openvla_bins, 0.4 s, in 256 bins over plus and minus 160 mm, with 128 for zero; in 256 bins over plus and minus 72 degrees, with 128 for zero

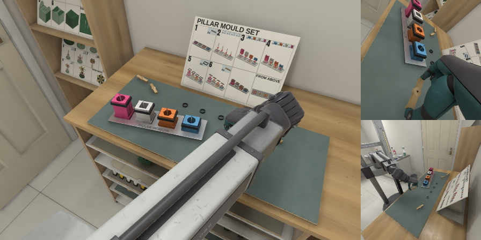R 176 54 768, 6 67 74, -63 -56 55, 37, tips 15 6 122, 15 83 123, 7 33 70, -8 29 65, -17 31 57. Base. Camera 710, -3 -67 -74

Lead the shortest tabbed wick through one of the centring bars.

61 83 157 127 103 100 61 128 128 128 128 128 128 128 128 128 128 128 128 128 128 128 128 128 128
